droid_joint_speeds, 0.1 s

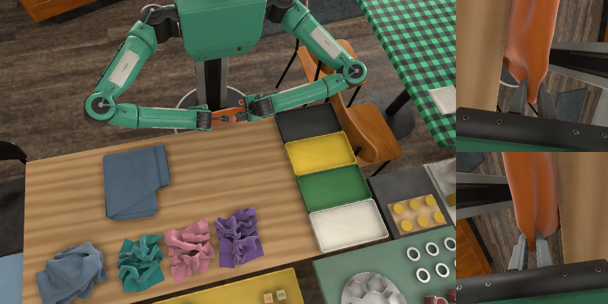R joints 87 40 -115 123 -71 66 -15, 318 -121 66, -53 14 -84, 84 0 -54, 13. L joints 73 35 -100 121 -78 71 -6, 316 58 65, -52 -21 -83, -84 0 54, 16. Torso joints 644. Base. Camera 1034 -239 1293, -39 13 -91, 25 97 3

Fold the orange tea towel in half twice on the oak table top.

[0.32, -0.08, -0.20, -0.02, 0.03, -0.18, -0.03, 0.92, 0.12, 0.05, 0.05, 0.01, -0.06, 0.04, -0.01, 0.90, -0.043, 0.000, 0.000, 0.00]
